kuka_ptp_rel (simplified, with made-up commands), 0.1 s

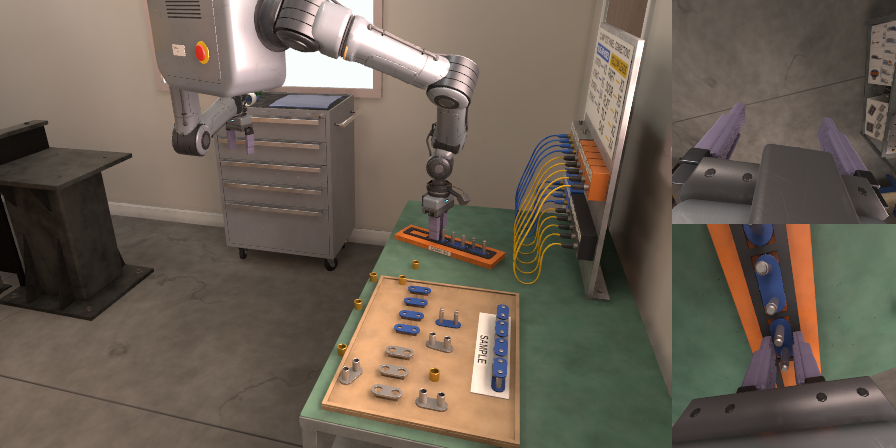R joints 59 49 -102 80 -50 -15 26, 431 -353 880, 2 -1 -100, -100 -4 -2, 24. L joints -2 2 28 108 11 -108 -38, 361 451 1007, 0 0 -100, 0 -100 0, 94. Torso joints 634. Base. Camera -777 -1092 1539, 66 63 -41, 68 -73 -2

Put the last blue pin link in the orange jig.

R: PTP_REL {A1 0.45, A2 0.50, A3 0.16, A4 0.86, A5 -0.61, A6 -0.13, A7 0.31}
